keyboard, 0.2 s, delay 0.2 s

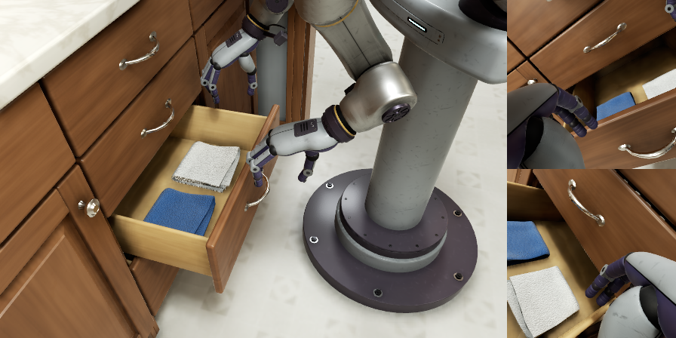R -72 545 821, 0 100 0, -97 0 -23, 70, tips 17 8 137, 26 95 138, 6 94 138, -16 95 134. L 32 545 542, -20 98 3, 98 20 -3, 69, tips 17 -8 137, 26 -94 138, 6 -94 138, -16 -94 134. Camera 1097, -3 70 71, 100 4 0

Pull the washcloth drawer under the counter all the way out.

R> x31 thumb 0 5 0 index -1 -8 0 middle 0 -7 0 ring 1 -7 0 L> d5 f16 w9 e5 j4 x31 thumb 0 -6 0 index -1 7 0 middle 0 6 0 ring 1 5 0
